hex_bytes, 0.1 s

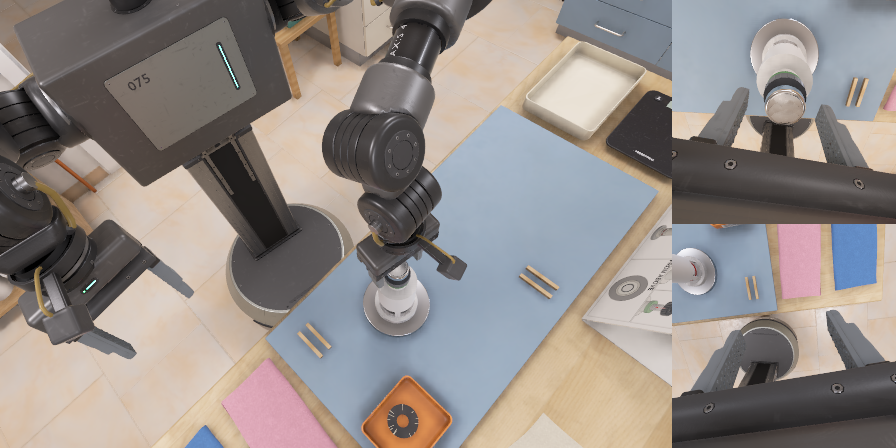R -271 438 116, 20 96 -17, -64 0 -77, 80. L 23 607 230, 0 100 0, -82 0 -58, 67. Base. Camera 840, -11 88 45, 99 12 0

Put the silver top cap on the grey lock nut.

80080080080080080045C7FD7F376E80080080060C800800800
